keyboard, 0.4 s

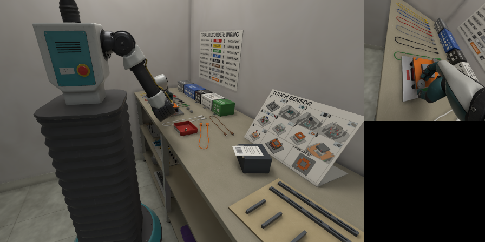R -123 454 1285, 1 100 0, 20 0 98, 32, tips 15 23 124, 24 70 125, 6 70 125, -10 40 66, -21 39 59. Base. Camera 534, 0 41 91, 100 1 0

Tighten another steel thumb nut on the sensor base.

> a1 f3 q38
